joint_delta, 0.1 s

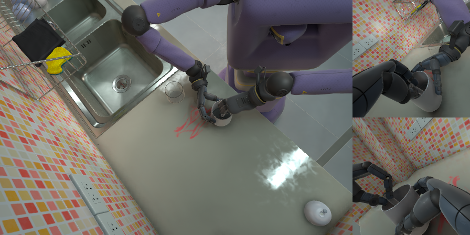R joints -66 117 14 132 122 63 39, 435 -253 60, 49 83 -25, 86 -51 0, 74, tips 16 -5 106, 26 85 107, 7 85 107. L joints 94 -6 -92 82 71 -42 28, 440 -220 110, -2 -19 -98, -37 91 -17, 1, tips 17 -31 105, 26 -48 106, 7 -48 106. Torso joints 298. Camera 725 -290 846, -31 -15 -94, -7 99 -13

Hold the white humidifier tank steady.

R500501499499503498499485t497515502i500490501m501495500 L507478495476512481490499t500486495i500509496m500505498
